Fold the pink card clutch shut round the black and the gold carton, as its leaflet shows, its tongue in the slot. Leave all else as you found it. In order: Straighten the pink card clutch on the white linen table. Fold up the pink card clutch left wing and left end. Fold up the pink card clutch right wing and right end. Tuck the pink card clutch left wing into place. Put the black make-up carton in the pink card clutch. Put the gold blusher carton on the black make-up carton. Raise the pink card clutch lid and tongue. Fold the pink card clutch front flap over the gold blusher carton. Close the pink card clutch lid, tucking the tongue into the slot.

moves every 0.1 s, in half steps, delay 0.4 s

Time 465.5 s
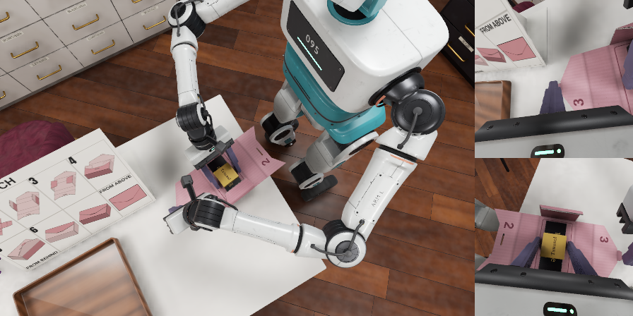C573 R483737305528589464421500438071e458679404 L443734279449585514574535558000e551681254

L506502506
L508504509
L510508508
L510512508
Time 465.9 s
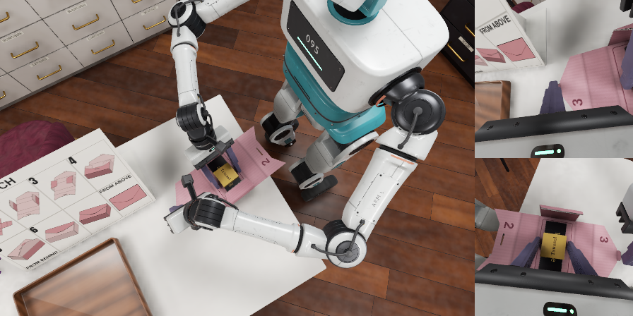C573 R483737305528589464421500438071e458679404 L443734279449585514574535558000e551681254

L505514504
L501512502
L500508500
hold
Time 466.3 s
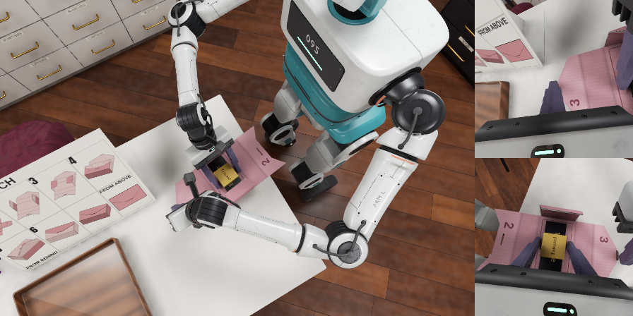C573 R483737305528589464421500438071e458679404 L445735281449585514574535558000e552682254

hold
L496500498
L490490492504502495500
L484486486506500494500
